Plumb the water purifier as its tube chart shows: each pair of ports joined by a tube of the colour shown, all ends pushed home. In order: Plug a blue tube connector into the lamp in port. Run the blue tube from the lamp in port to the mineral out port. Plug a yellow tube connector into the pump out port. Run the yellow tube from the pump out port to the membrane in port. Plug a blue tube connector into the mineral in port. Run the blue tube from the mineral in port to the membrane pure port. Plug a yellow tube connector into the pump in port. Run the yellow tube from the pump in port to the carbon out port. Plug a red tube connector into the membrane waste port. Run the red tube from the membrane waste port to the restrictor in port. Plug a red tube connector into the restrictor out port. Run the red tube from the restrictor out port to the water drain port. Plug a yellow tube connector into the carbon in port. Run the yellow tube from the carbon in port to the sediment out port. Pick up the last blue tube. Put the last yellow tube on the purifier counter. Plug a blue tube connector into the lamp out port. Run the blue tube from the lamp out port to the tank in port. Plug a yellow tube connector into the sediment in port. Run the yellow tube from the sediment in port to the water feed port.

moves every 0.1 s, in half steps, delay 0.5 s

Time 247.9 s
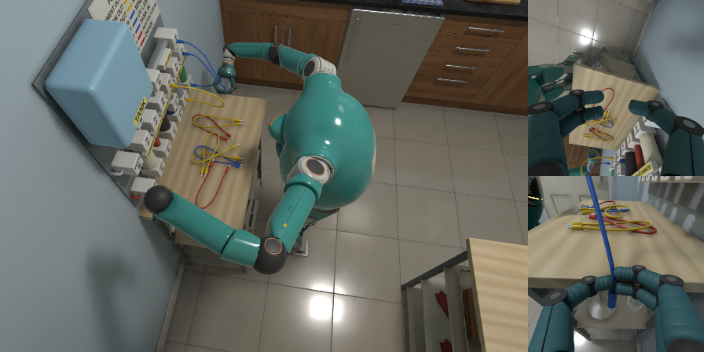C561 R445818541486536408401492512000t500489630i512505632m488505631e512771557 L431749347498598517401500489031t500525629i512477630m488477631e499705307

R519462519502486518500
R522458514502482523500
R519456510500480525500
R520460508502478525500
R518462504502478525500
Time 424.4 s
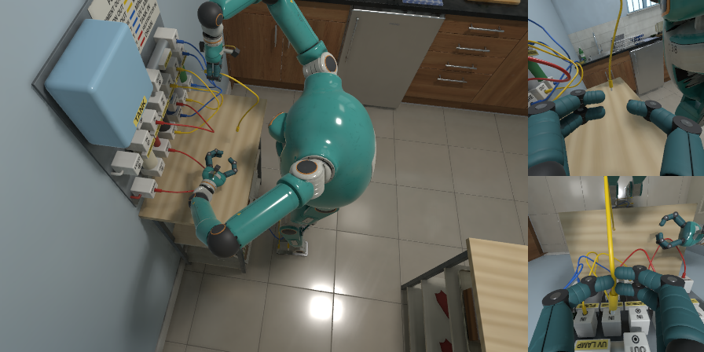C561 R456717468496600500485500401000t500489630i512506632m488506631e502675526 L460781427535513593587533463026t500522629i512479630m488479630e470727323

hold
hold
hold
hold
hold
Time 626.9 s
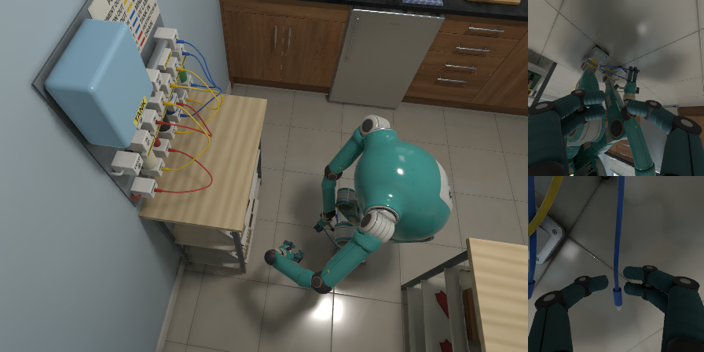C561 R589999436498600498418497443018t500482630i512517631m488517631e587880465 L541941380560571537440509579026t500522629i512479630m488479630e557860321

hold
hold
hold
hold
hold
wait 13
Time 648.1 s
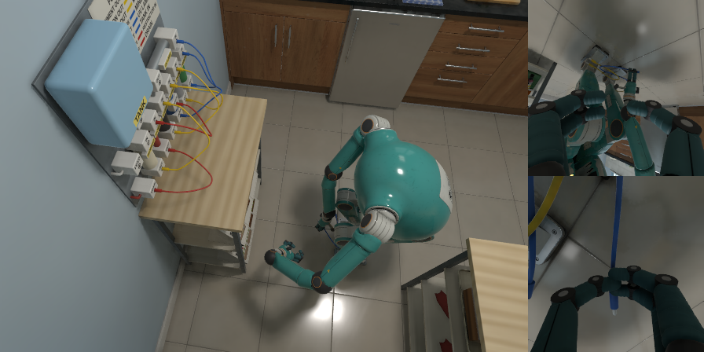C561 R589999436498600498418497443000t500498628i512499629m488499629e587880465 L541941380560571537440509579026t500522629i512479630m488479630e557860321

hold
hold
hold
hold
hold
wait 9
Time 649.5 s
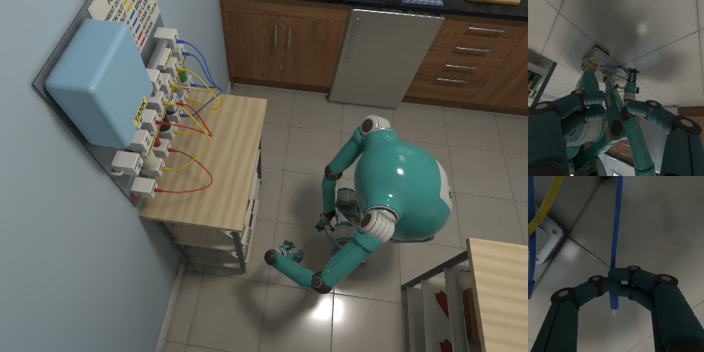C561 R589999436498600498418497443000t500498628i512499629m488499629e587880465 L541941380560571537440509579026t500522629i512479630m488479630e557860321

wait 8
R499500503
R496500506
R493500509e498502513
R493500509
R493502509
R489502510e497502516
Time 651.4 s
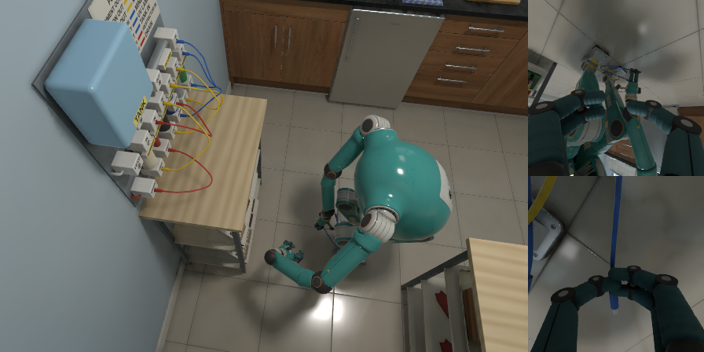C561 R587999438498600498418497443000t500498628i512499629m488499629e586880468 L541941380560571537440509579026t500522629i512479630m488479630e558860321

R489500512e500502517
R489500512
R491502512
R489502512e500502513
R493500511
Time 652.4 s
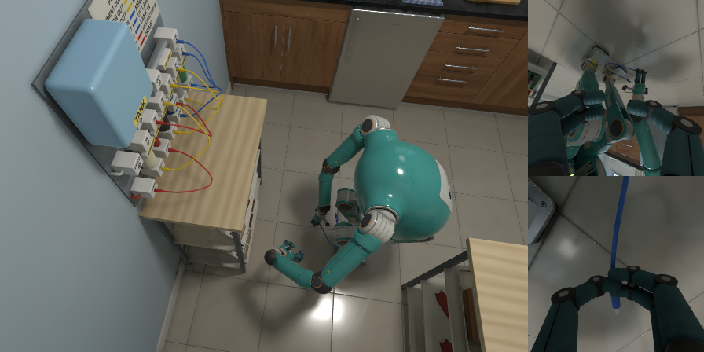C561 R582999445498600498418498443000t500499627i512499629m488498628e585881476 L541941380560571537440509579026t500522629i512479630m488479630e557860321

Rt500502499i500498499m500499499
hold
hold
hold
hold
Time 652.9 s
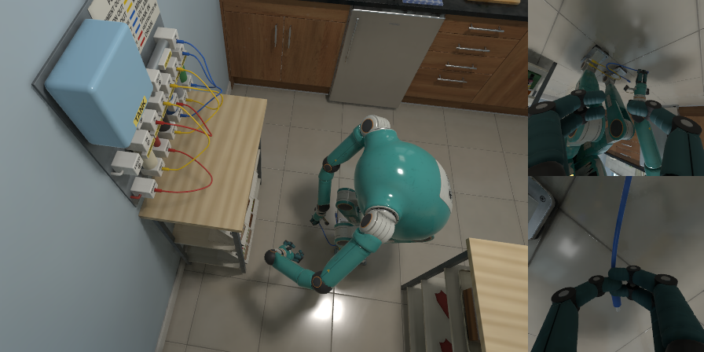C561 R582999446498600499418498443000t500498628i512499630m488499629e585881477 L541941380560571537440509579026t500522629i512479630m488479630e557860322

hold
Rt500503498i500497498m500498499
Rt500504498
hold
Rm500498499
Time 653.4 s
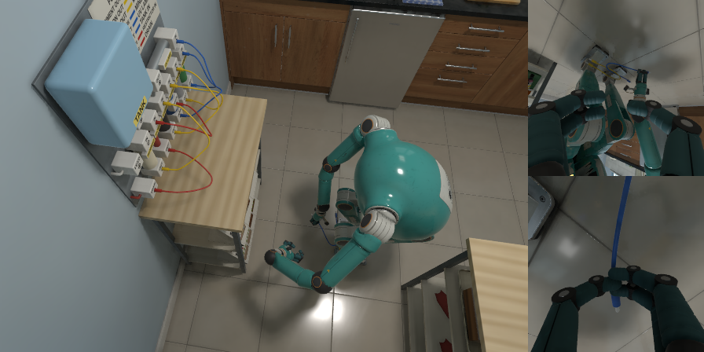C561 R581999446498600498418497443000t500498628i512499630m488499629e585881477 L541941380560571537440509579026t500522629i512479630m488479630e557860322

Rt500503498m500497499
hold
hold
hold
hold
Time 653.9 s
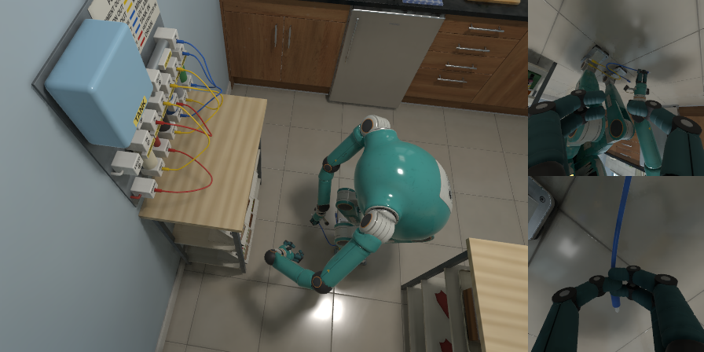C561 R581999446498600498418497443000t500499628i512499630m488498629e585881477 L541941380560571537440509579026t500522629i512479630m488479630e557860322

hold
hold
hold
hold
hold
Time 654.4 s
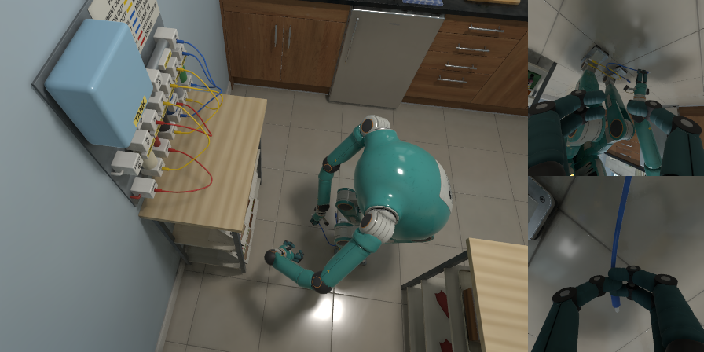C561 R581999446498600498418497443000t500499628i512499630m488498629e585881477 L541941380560571537440509579026t500522629i512479630m488479630e557860322

hold
hold
hold
hold
hold
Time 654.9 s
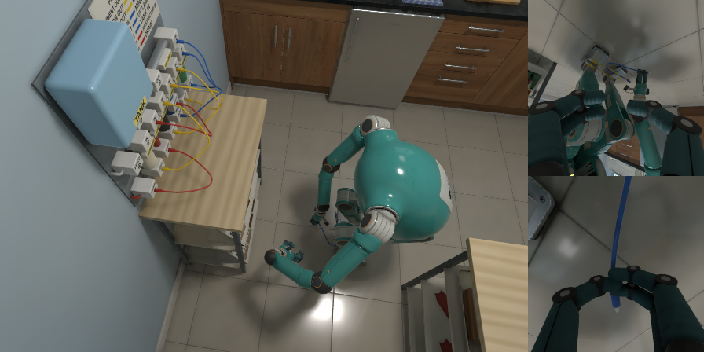C561 R581999446498600498418497443000t500499628i512499630m488498629e585881477 L541941380560571537440509579026t500522629i512479630m488479630e557860322

hold
hold
hold
hold
hold
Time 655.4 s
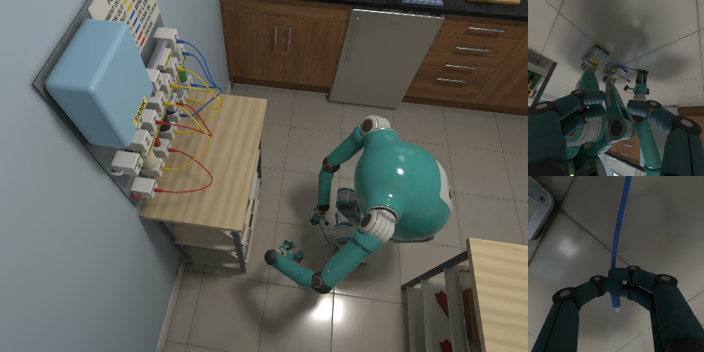C561 R581999446498600498418497443000t500499628i512499630m488498629e585881477 L541941380560571537440509579026t500522629i512479630m488479630e557860322

hold
hold
hold
hold
hold
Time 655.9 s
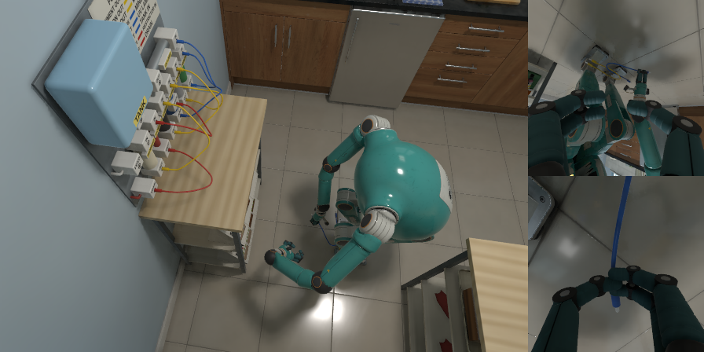C561 R581999446498600498418497443000t500499628i512499630m488498629e585881477 L541941380560571537440509579026t500522629i512479630m488479630e557860322

hold
hold
hold
hold
hold
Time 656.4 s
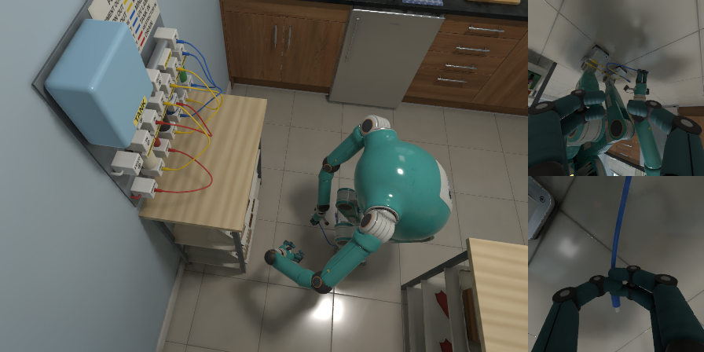C561 R581999446498600498418497443000t500499628i512499630m488498629e585881477 L541941380560571537440509579026t500522629i512479630m488479630e557860322

hold
hold
hold
hold
hold
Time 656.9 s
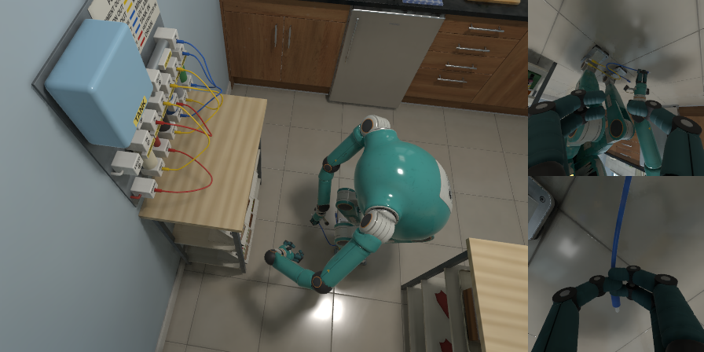C561 R581999446498600498418497443000t500499628i512499630m488498629e585881477 L541941380560571537440509579026t500522629i512479630m488479630e557860322

hold
R499500503
R496500506
R493500509e505504513
R491500510
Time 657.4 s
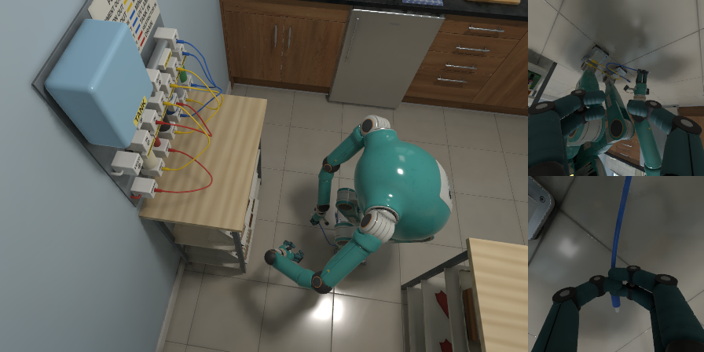C561 R581999446498600498418497443000t500499628i512499630m488498629e585881477 L541941380560571537440509579026t500522629i512479630m488479630e557860322

R492502513
R489502512
R489500512
R488500515
R490500514
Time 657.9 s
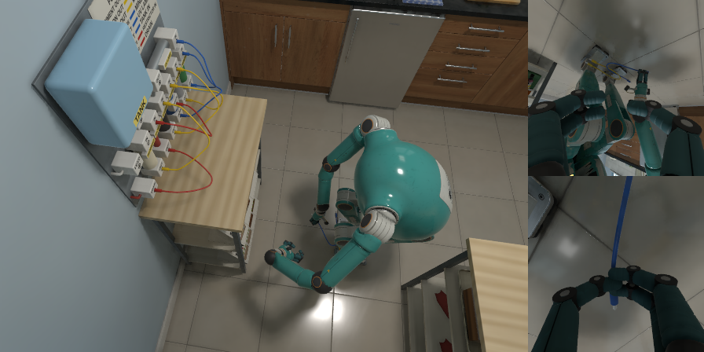C561 R581999447498600499418498443000t500499628i512499630m488498629e586881479 L541941380560571537440509579026t500522629i512479630m488479630e557860322

R488500513
R489500512e503502514
R489500512
R491500512
R489500512
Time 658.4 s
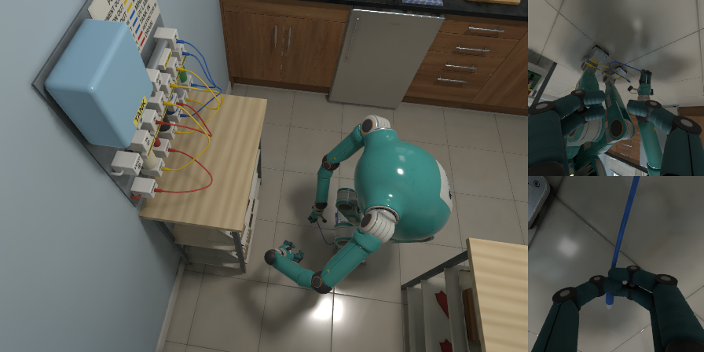C561 R578999450498600499418497443000t500499628i512499630m488498629e585881481 L541941380560571537440509579026t500522629i512479630m488479630e558860322

R491500512
R493500509t500496501i500505501m500506501
R494500506
hold
R499500503
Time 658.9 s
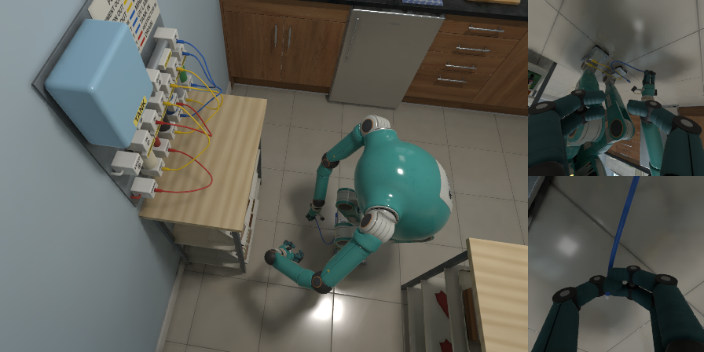C561 R575999454498600499418497443000t500499628i512499630m488498629e584881483 L541941380560571537440509579026t500522629i512479630m488479630e558860322

Ri500501500m500501500
Rt500501500i500500499
Ri500499499
Rm500499500
Rm500499500
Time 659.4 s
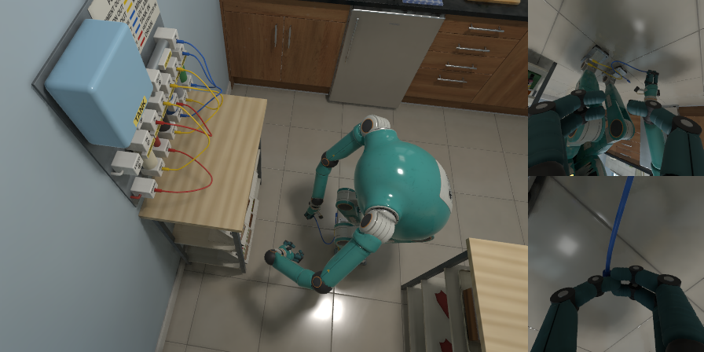C561 R573999456498600498418497443000t500497628i512502630m488502630e584880484 L541941380560571537440509579026t500522629i512479630m488479630e558860322

Rt500499500m500500501
Ri500500501m500501500
hold
Ri500499500m500500499
hold
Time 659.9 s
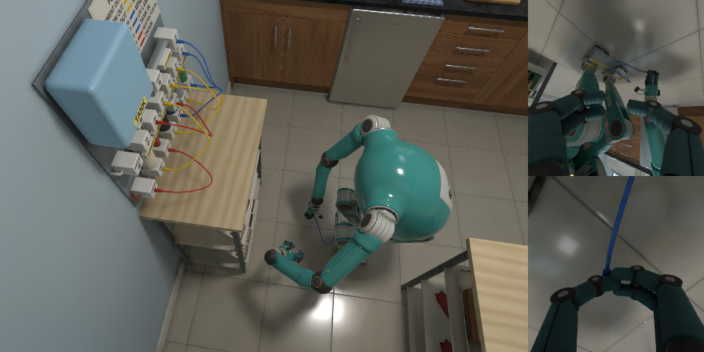C561 R573999456498600498418497443000t500497628i512503630m488502630e584880484 L541941380560571537440509579026t500522629i512479630m488479630e557860322

Rt500501500
hold
hold
Rt500499500i500500499
Rm500500501
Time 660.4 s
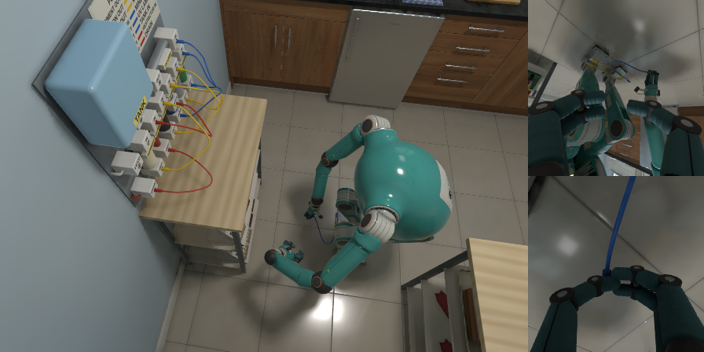C561 R573999456498600498418497443000t500497628i512503630m488502630e584880484 L541941380560571537440509579026t500522629i512479630m488479630e557860322

hold
Rt500501500i500499500m500499500
hold
hold
Rt500499500i500500499m500501500
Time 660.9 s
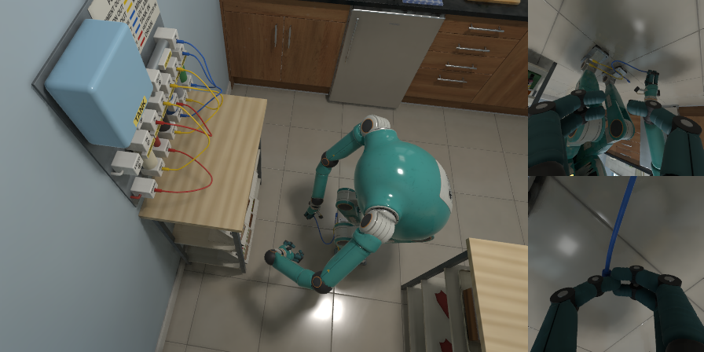C561 R573999456498600498418497443000t500497628i512503630m488502630e584880484 L541941380560571537440509579026t500522629i512479630m488479630e557860322

Ri500501500
hold
Rt500501499i500499499m500499499
Rt500502499i500498499
hold
hold
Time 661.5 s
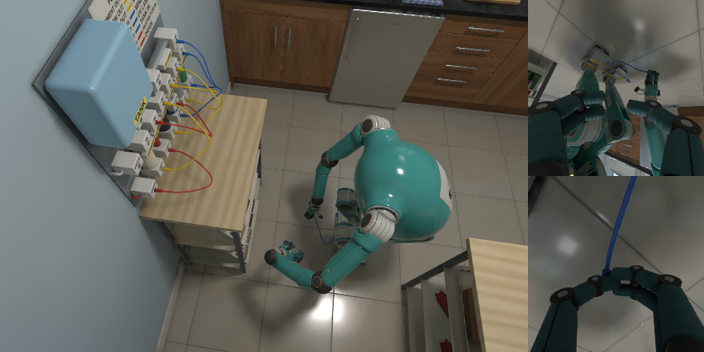C561 R573999456498600498418497443000t500497628i512503630m488503630e584880484 L541941380560571537440509579026t500522629i512479630m488479630e557860322

Rt500501500i500499500
hold
hold
Rt500501500
Rt500500501i500500499
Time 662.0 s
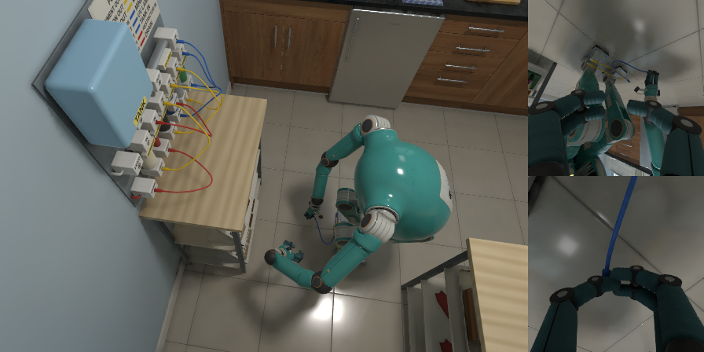C561 R573999456498600498418497443000t500497628i512502629m488502629e584880484 L541941380560571537440509579026t500522629i512479630m488479630e557860322

Ri500500499m500500501
Ri500500499
Ri500499500
Rt500499500i500500501
hold
Rm500501500
Rm500500499
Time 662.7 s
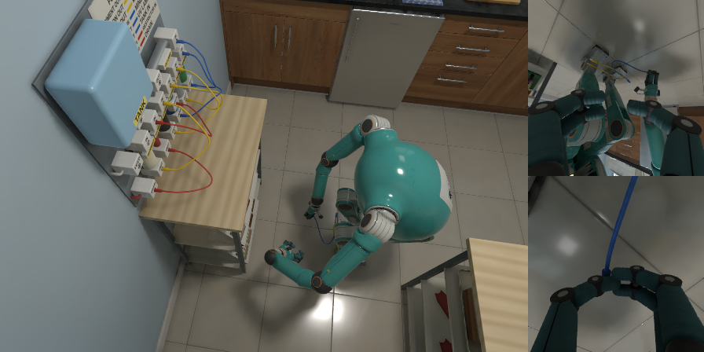C561 R573999456498600498418497443000t500497629i512503630m488503630e584880484 L541941380560571537440509579026t500522629i512479630m488479630e557860322

Ri500499499
Rt500501499
Rm500499500
Ri500499499
hold
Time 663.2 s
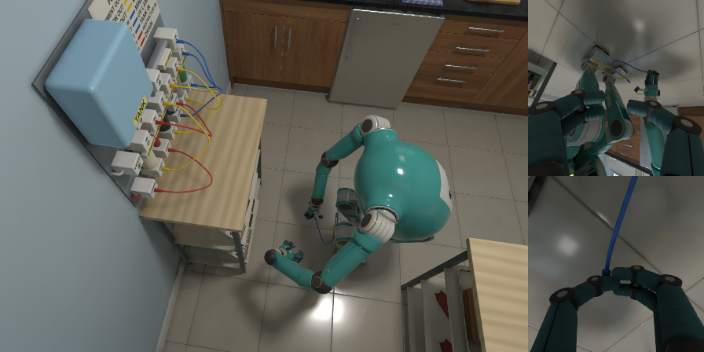C561 R573999456498600498418497443000t500496629i512503631m488503630e584880484 L541941380560571537440509579026t500522629i512479630m488479630e557860322

hold
hold
hold
hold
hold
hold
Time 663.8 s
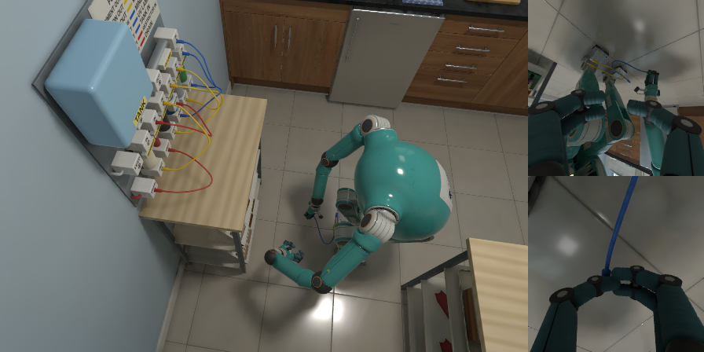C561 R573999456498600498418497443000t500497628i512503630m488502630e584880484 L541941380560571537440509579026t500522629i512479630m488479630e557860322

hold
hold
hold
hold
hold
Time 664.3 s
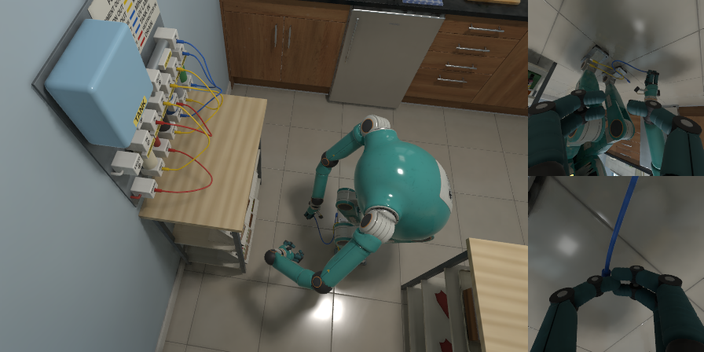C561 R573999456498600498418497443000t500497628i512503630m488502630e584880484 L541941380560571537440509579026t500522629i512479630m488479630e557860322

hold
hold
hold
hold
hold
hold
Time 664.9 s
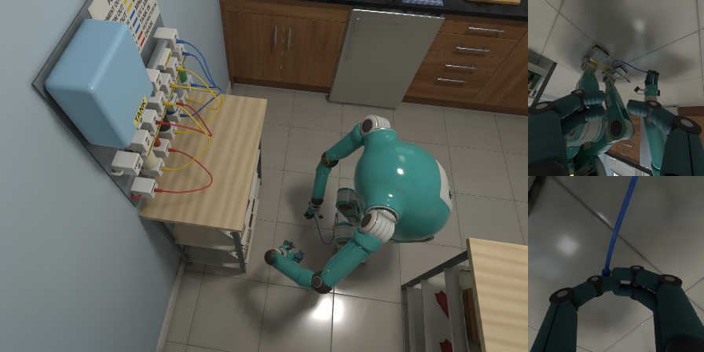C561 R573999456498600498418497443000t500497628i512503630m488502630e584880484 L541941380560571537440509579026t500522629i512479630m488479630e557860322

hold
hold
hold
hold
hold
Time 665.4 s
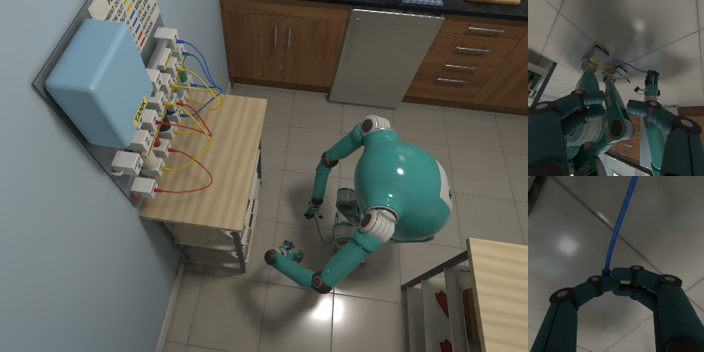C561 R573999456498600498418497443000t500497628i512503630m488502630e584880484 L541941380560571537440509579026t500522629i512479630m488479630e557860322

hold
hold
hold
hold
hold
hold
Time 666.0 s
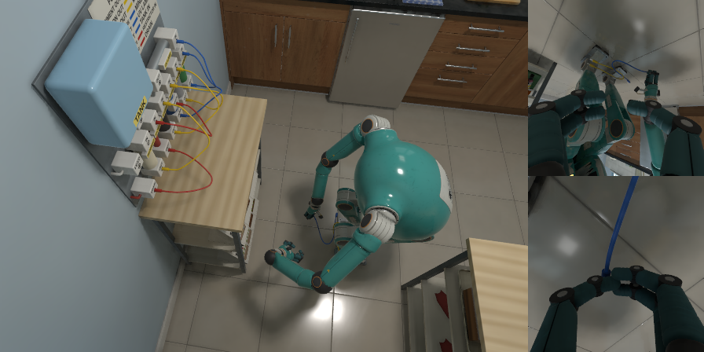C561 R573999456498600498418497443000t500497628i512503630m488502630e584880484 L541941380560571537440509579026t500522629i512479630m488479630e557860322

hold
hold
hold
hold
hold
Rm500500499
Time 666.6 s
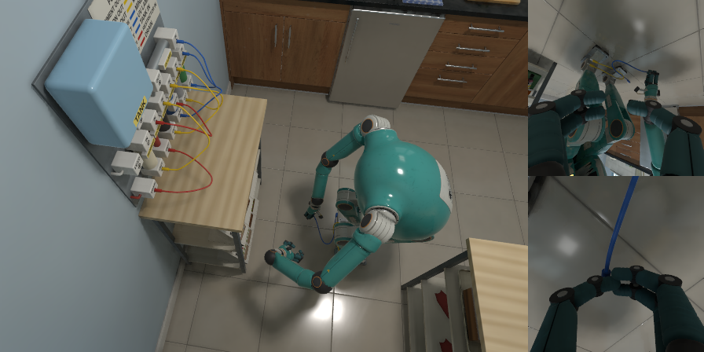C561 R573999456498600498418497443000t500497628i512503630m488502630e584880484 L541941380560571537440509579026t500522629i512479630m488479630e557860322

R499498498t500499500i500501500m500502500
R499496498t500489502i500510501m500511501
R500498500t500483501i500521501m500521501
Rt500480502
Rt500486500
Rm500506500
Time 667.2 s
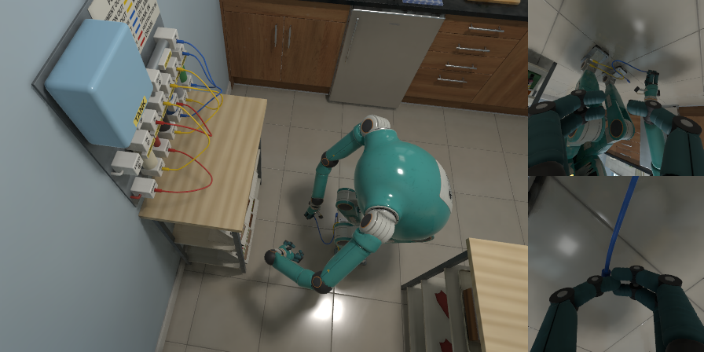C561 R573999456498600498418497443000t500497628i512503630m488502630e584880484 L541941380560571537440509579026t500522629i512479630m488479630e557860322

Rt500497500
hold
hold
hold
hold
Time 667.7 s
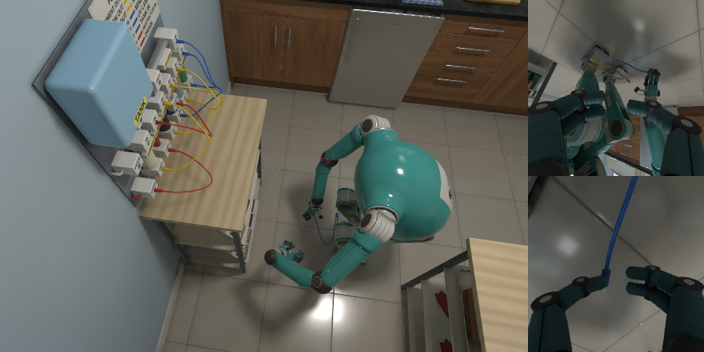C561 R573999456498600498418497443029t500476630i512522631m488522631e584880485 L541941380560571537440509579026t500522629i512479630m488479630e557860322

hold
hold
hold
hold
hold
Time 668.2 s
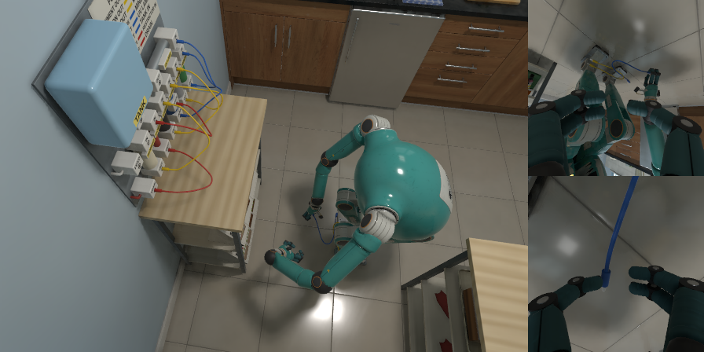C561 R573999456498600498418497443032t500475630i512524631m488524631e584880485 L541941380560571537440509579026t500522629i512479630m488479630e557860322

hold
hold
hold
hold
hold
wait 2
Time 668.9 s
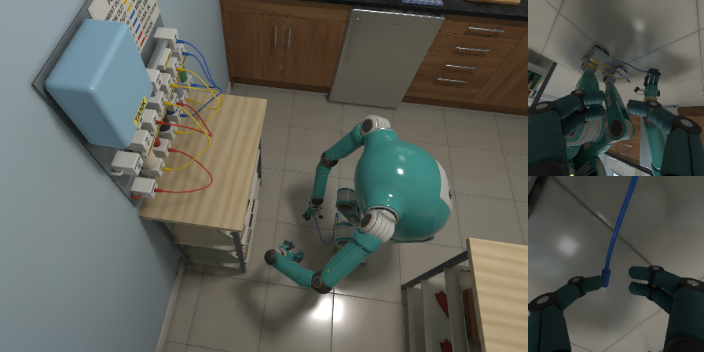C561 R573999456498600498418497443032t500475630i512524631m488524631e584880485 L541941380560571537440509579026t500522629i512479630m488479630e557860322

hold
hold
hold
hold
hold
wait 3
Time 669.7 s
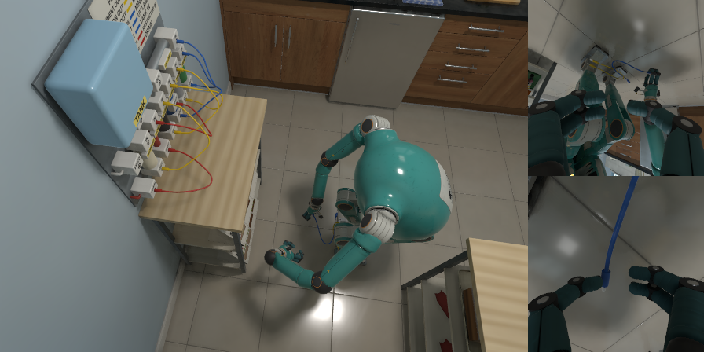C561 R573999456498600498418497443032t500475630i512524631m488524631e584880485 L541941380560571537440509579026t500522629i512479630m488479630e557860322

hold
hold
hold
hold
hold
hold
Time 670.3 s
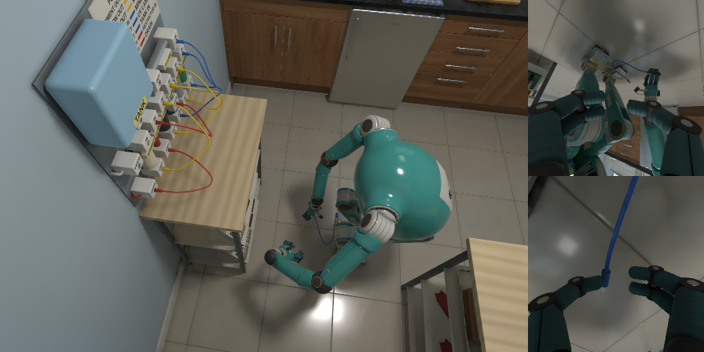C561 R573999456498600498418497443032t500475630i512524631m488524631e584880485 L541941380560571537440509579026t500522629i512479630m488479630e557860322

hold
hold
hold
hold
hold
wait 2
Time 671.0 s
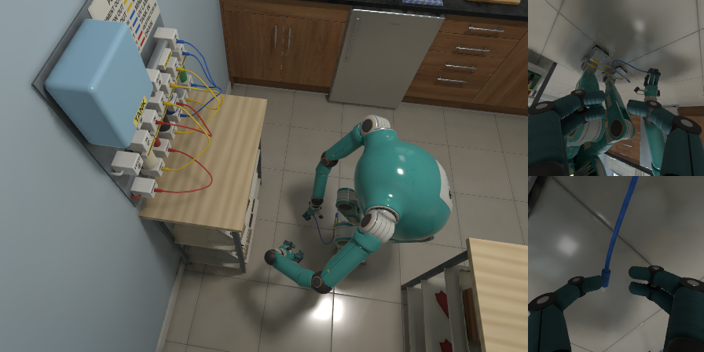C561 R573999456498600498418497443032t500475630i512524631m488524631e584880485 L541941380560571537440509579026t500522629i512479630m488479630e557860322

hold
hold
hold
hold
hold
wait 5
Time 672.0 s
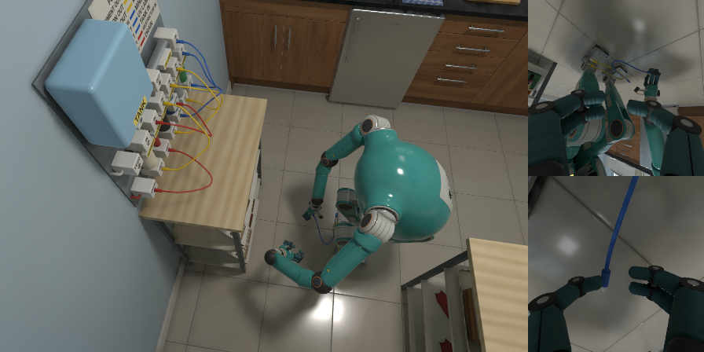C561 R573999456498600498418497443032t500475630i512524631m488524631e584880485 L541941380560571537440509579026t500522629i512479630m488479630e557860322

hold
hold
hold
hold
hold
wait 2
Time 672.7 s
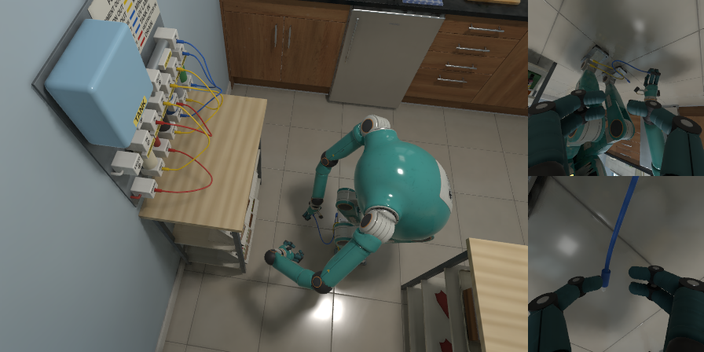C561 R573999456498600498418497443032t500475630i512524631m488524631e584880485 L541941380560571537440509579026t500522629i512479630m488479630e557860322

hold
hold
hold
hold
hold
hold
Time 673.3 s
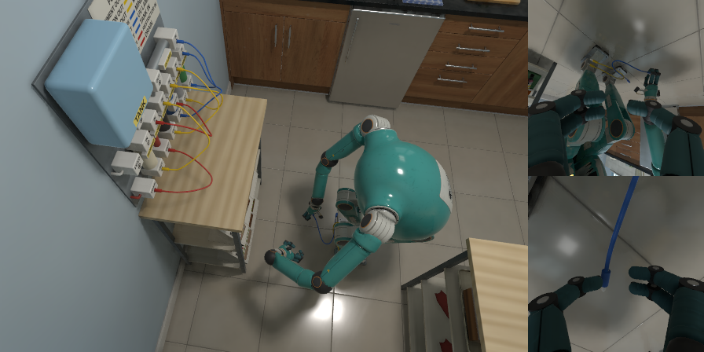C561 R573999456498600498418497443032t500475630i512524631m488524631e584880485 L541941380560571537440509579026t500522629i512479630m488479630e557860322

hold
hold
hold
hold
hold
hold
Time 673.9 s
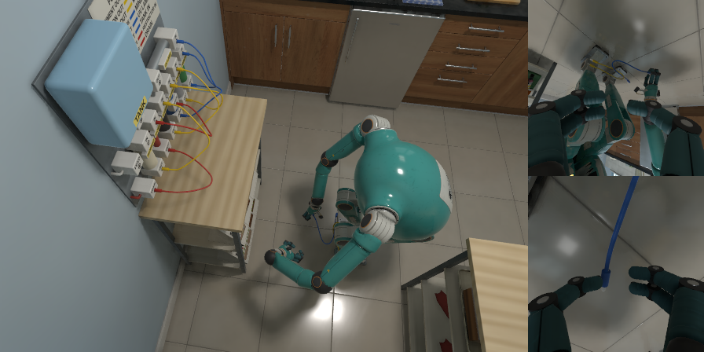C561 R573999456498600498418497443032t500475630i512524631m488524631e584880485 L541941380560571537440509579026t500522629i512479630m488479630e557860322

hold
hold
hold
hold
hold
hold
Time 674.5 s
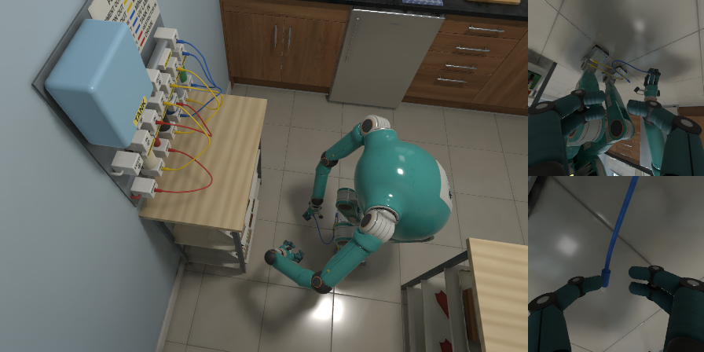C561 R573999456498600498418497443032t500475630i512524631m488524631e584880485 L541941380560571537440509579026t500522629i512479630m488479630e557860322

hold
hold
hold
hold
hold
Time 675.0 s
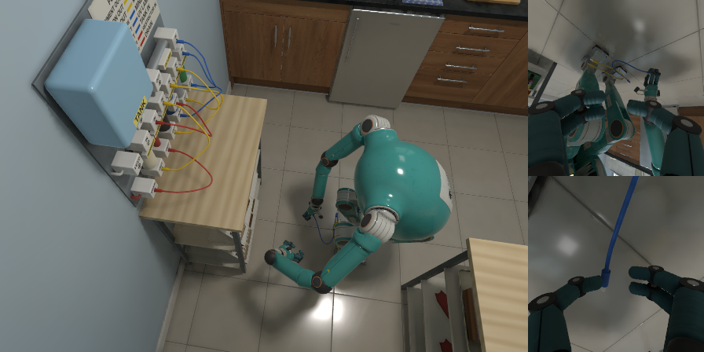C561 R573999456498600498418497443032t500475630i512524631m488524631e584880485 L541941380560571537440509579026t500522629i512479630m488479630e557860322

hold
hold
hold
hold
hold
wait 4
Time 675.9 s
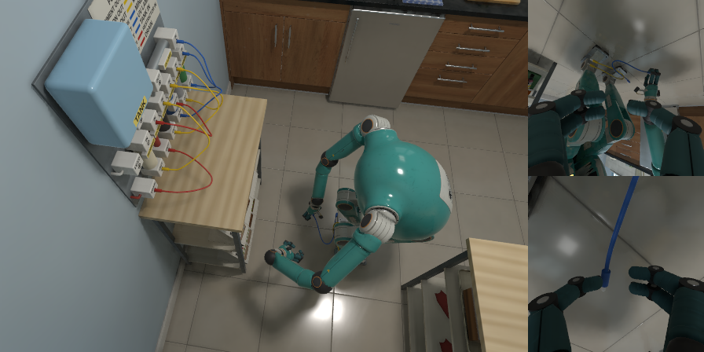C561 R573999456498600498418497443032t500475630i512524631m488524631e584880485 L541941380560571537440509579026t500522629i512479630m488479630e557860322

hold
hold
hold
hold
hold
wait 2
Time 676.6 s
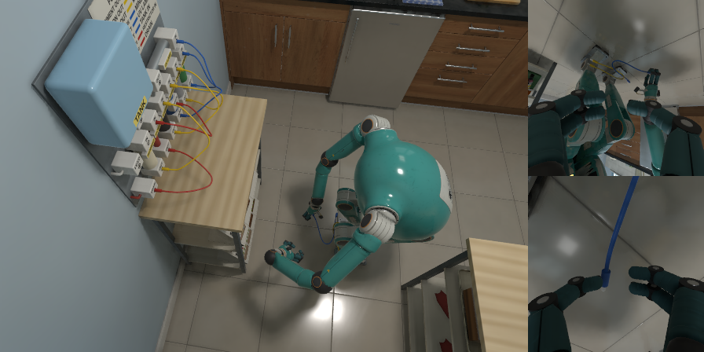C561 R573999456498600498418497443032t500475630i512524631m488524631e584880485 L541941380560571537440509579026t500522629i512479630m488479630e557860322

hold
hold
hold
hold
hold
hold
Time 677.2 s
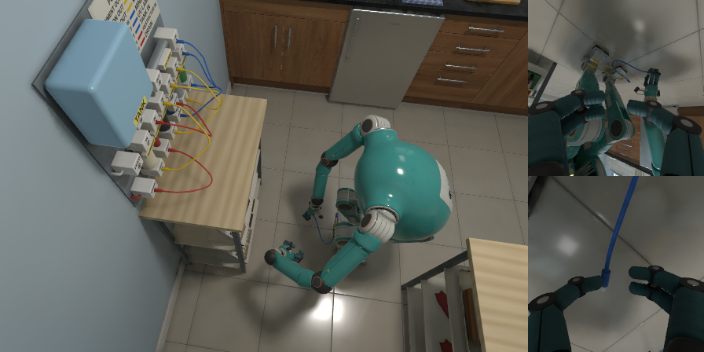C561 R573999456498600498418497443032t500475630i512524631m488524631e584880485 L541941380560571537440509579026t500522629i512479630m488479630e557860322

hold
hold
hold
hold
hold
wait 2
